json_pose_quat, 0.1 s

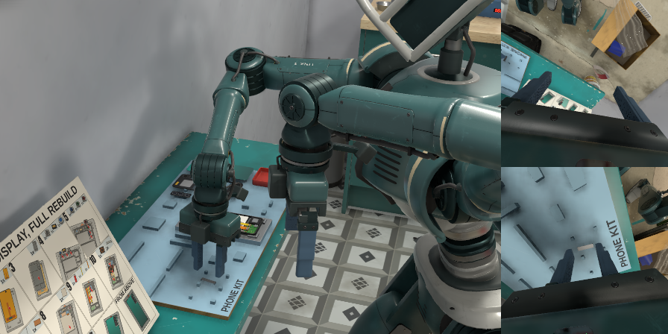R 416 -82 824, 0 -1 -100, -85 53 0, 39. L 307 282 1098, 0 0 -100, 0 100 0, 110. Base. Camera 456 1147 1625, -8 -90 -43, -100 7 4
{"right": {"position": [0.416, -0.082, 0.824], "rotation": [0.002, 0.484, -0.875, 0.002], "gripper": 0.039}, "left": {"position": [0.307, 0.282, 1.098], "rotation": [0.000, 0.000, -1.000, 0.000], "gripper": 0.110}, "base": [0.000, 0.000, 0.000]}

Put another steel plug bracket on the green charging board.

{"right": {"position": [0.416, -0.081, 0.820], "rotation": [-0.001, 0.495, -0.869, -0.001]}, "left": {"position": [0.306, 0.282, 1.098]}}
